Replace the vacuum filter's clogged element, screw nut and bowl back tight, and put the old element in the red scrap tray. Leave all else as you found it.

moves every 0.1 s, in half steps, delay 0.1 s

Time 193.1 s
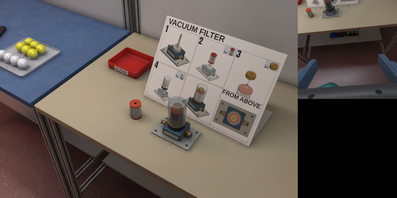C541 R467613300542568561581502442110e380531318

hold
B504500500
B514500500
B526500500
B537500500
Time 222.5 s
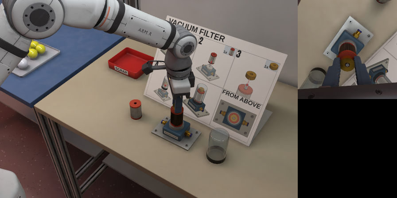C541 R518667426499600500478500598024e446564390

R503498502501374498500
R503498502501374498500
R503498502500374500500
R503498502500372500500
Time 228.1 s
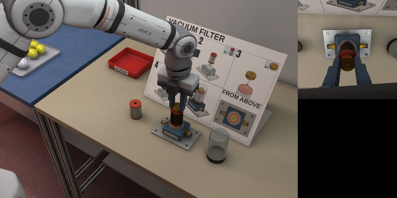C541 R518667426501600500585500448024e446564390

R500498500500410500500
R499498502500386500500
R499498502500382500500
R499498502500382500500
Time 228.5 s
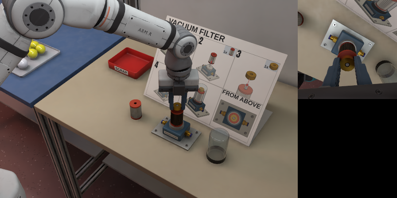C541 R518667426500600501600500508024e446564390

R500498500500382500500
R500498500500382500500
R500498500500382500500
R500498500500382500500
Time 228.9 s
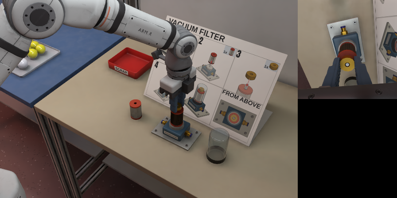C541 R518667426500600500560500580024e446564390

R500498500500382500500
R500498500500382500500
R500498500500382500500
R500498500500382500500
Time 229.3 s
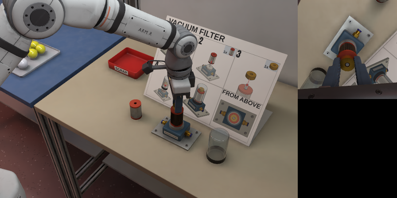C541 R518667426499600500480500598024e446564390

R500498500500382500500
R500498500500382500500
R500498500500382500500
R500498500500382500500
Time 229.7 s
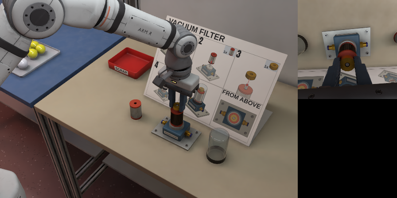C541 R519667426500600500413500550024e446564390

R498498499500382500500
R500498500500382500500
R500498500500382500500
R500498500500382500500
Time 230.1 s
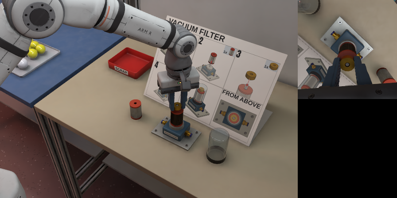C541 R519667426500600499405500468024e445564390

R500498500500382500500
R500498503500382500500
R500498503500382500500
R500498503500382500500
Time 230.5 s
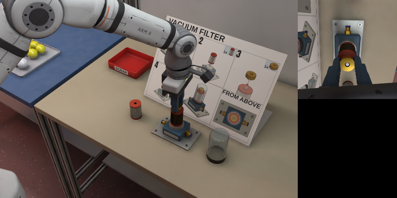C541 R518667426500600500461500408024e445563390

R500498503500390500500
R500498503500428500500
hold
hold
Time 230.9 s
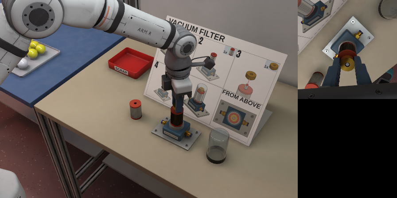C541 R518667426501600500523500403024e445563390

hold
R499498502500506500514
R499498502500518500510
R499498502500556500500
R500500500500594500500
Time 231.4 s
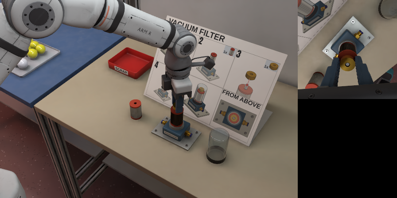C541 R518667427501600500518500402032e445563390

R501500498500614500500
R500500500500616500500
R498500499500616500500
R498502499500618500500
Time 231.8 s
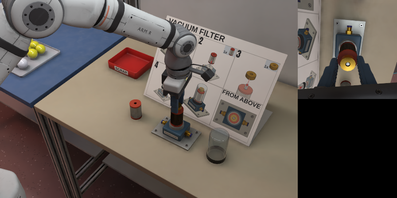C541 R519667427500600500447500415034e445563390

R501500498500618500500
R500500500502616501500
R500498500502616501500
R498498499500618500500
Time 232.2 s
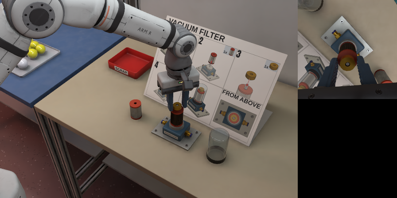C541 R519667427500600500402500482034e445564390

R500498500500618500500
R500500500500616500500
R500500500500616500500
R500500500500616500500
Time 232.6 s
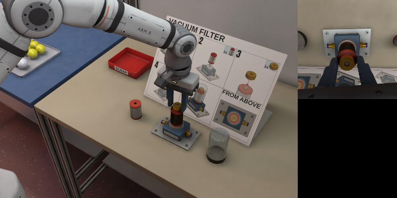C541 R519667426500600500421500561034e445563390

R500498500500616500500
R501498498500616500500
R500500497502618501500
R498502499502618501500
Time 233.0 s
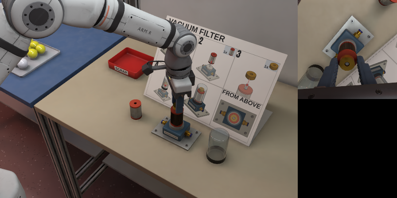C541 R519666426500600500492500600034e445563390

R500500500500616500500
R500500500500616500500
R500500500500616500500
R500498500500618500500
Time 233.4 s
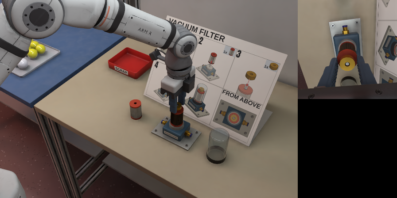C541 R518667426500600500569500572034e446564390

R500498500500618500500
R500500500500616500500
R500502500500616500500
R500502500500610500500
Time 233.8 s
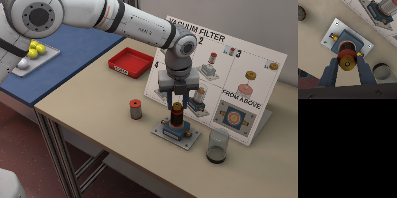C541 R518667426500600500600500497034e446564389

R499500502500570500500
R499498502500528500500
R500498500
hold
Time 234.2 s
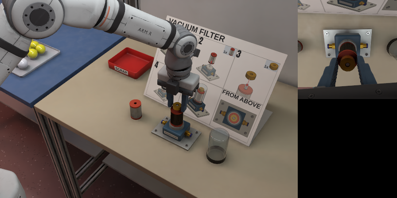C541 R518667427500600500585500447034e446564390

R498500499500498500466
hold
R500500500
hold
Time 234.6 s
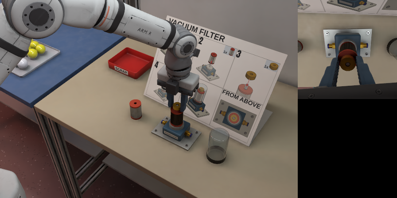C541 R518667426500600500585500448026e445563390

hold
hold
R500500500500492500500
R500500500500454500500
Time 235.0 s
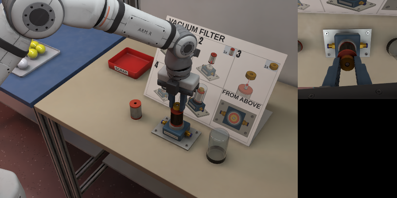C541 R518667426500600500585500448024e446564390

R500500500500410500500
R500498500500388500500
R500498500500384500500
R500498500500382500500
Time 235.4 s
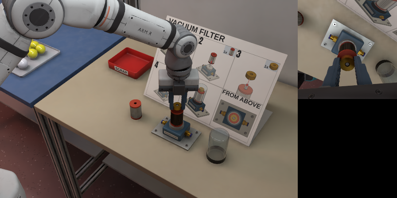C541 R518667426500600500600500508024e446564390

R500498500500382500500
R500498500500382500500
R500498500500382500500
R500498500500382500500
